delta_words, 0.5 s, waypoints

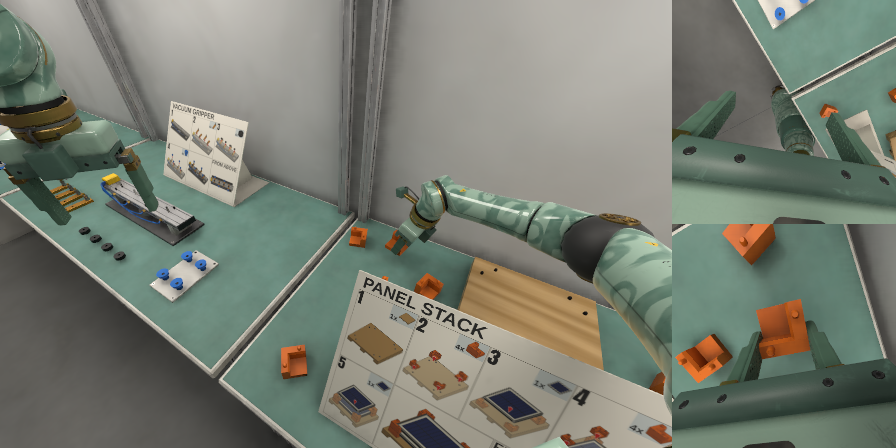R 185 551 539, -21 95 22, 68 -2 74, 49. L -345 255 324, 0 100 0, 96 0 26, 110. Base. Camera 618, 0 66 75, 100 0 0

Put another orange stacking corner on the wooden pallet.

R right 166 up 20 near 76 ccw 5 close 10 L right 0 B500500500
